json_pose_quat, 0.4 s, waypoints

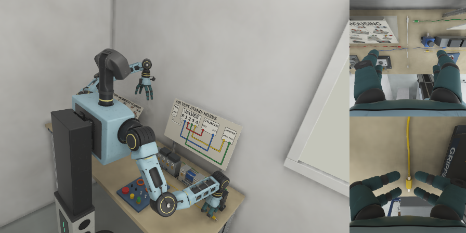R 369 -495 21, 0 0 -100, 100 2 0, 23, tips 19 -20 109, 19 20 109, -19 20 109, -19 -20 109. L 504 262 406, 0 0 -100, 0 -100 0, 112, tips 19 66 131, 19 -66 131, -19 -66 131, -19 66 131. Base. Camera -400 -767 856, 72 57 -39, 66 -73 15
{"right": {"position": [0.369, -0.495, 0.021], "rotation": [0.000, -0.701, -0.713, 0.001], "gripper": 0.023, "thumb": [0.019, -0.020, 0.109], "index": [0.019, 0.020, 0.109], "middle": [-0.019, 0.020, 0.109], "ring": [-0.019, -0.020, 0.109]}, "left": {"position": [0.504, 0.262, 0.406], "rotation": [0.000, 1.000, 0.000, -0.001], "gripper": 0.112, "thumb": [0.019, 0.066, 0.131], "index": [0.019, -0.066, 0.131], "middle": [-0.019, -0.066, 0.131], "ring": [-0.019, 0.066, 0.131]}, "base": [0.000, 0.000, 0.000]}

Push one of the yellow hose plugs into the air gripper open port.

{"right": {"position": [0.370, -0.496, -0.007], "rotation": [-0.001, -0.701, -0.713, 0.000], "gripper": 0.024, "thumb": [0.019, -0.020, 0.110], "middle": [-0.019, 0.020, 0.110]}, "left": {"rotation": [0.001, 1.000, 0.000, -0.001]}}
